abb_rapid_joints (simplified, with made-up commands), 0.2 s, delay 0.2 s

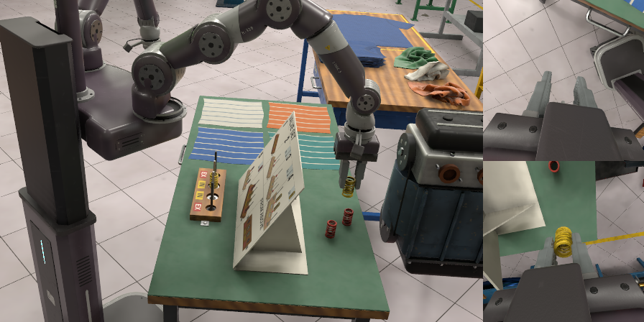R joints 54 57 -12 94 0 41 -99, 342 -573 1069, 1 -1 -100, 70 -71 1, 26. L joints 29 49 12 94 12 24 -76, 446 384 999, 7 -6 -100, -58 -82 0, 36. Torso joints 874. Base. Camera -600 -1136 1732, 61 61 -51, 73 -68 6
T_ROB_R: MoveAbsJ [53.9,56.6,-12.3,94.5,0.2,40.6,-98.6], v10, fine, tool0;
T_ROB_R: g_MoveTo 25.7;
T_ROB_L: MoveAbsJ [29.5,48.6,11.9,93.8,12.1,24.1,-75.6], v10, fine, tool0;
T_ROB_L: g_MoveTo 35.7;
Set_torso [874.3];
Set_base [0.0,0.0,0.0];

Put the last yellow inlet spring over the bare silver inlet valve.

T_ROB_R: MoveAbsJ [50.6,41.6,-12.0,107.8,0.3,42.5,-95.4], v300, fine, tool0;
T_ROB_R: g_MoveTo 21.0;
